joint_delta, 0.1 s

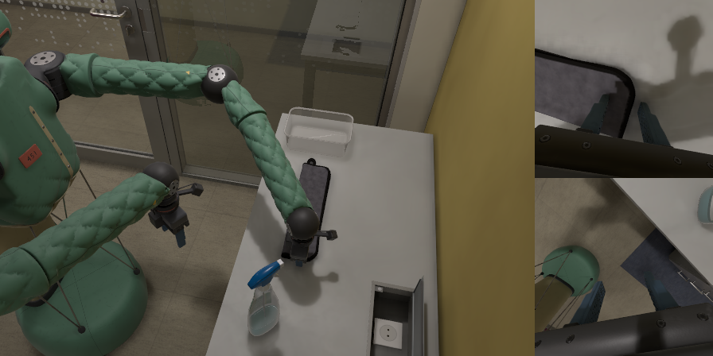R joints 120 47 -116 125 105 -77 17, 619 -168 221, 0 0 -100, 82 -57 0, 60. L joints 94 9 -113 64 97 -79 53, 943 -24 17, 0 17 -99, 0 -99 -17, 45. Torso joints 557. Camera 1016 -820 1220, -15 66 -73, 98 22 0

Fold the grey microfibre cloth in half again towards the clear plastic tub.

R500499500499500500500500 L498503499502498501499481
